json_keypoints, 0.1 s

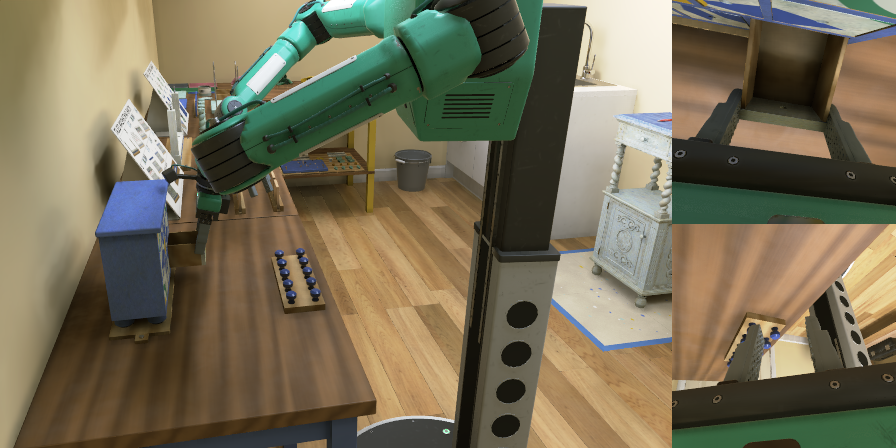R 424 -317 133, -34 37 -86, -73 -69 -1, 41. L 551 -110 88, 25 3 -97, 13 -99 0, 74. Base. Camera 343 1092 625, -7 -92 -39, -100 7 1
{"right": {"points": [465.3, -361.6, 236.4, 446.3, -296.3, 133.0, 402.1, -338.3, 132.6]}, "left": {"points": [520.6, -114.3, 204.2, 557.3, -156.8, 88.2, 544.6, -63.5, 88.1]}, "base": [0.0, 0.0, 0.000]}

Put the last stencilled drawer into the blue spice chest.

{"right": {"points": [465.1, -361.5, 236.6, 446.1, -296.4, 133.0, 401.9, -338.3, 132.7]}, "left": {"points": [525.7, -112.9, 204.2, 562.1, -150.4, 88.2, 550.3, -66.8, 88.3]}}
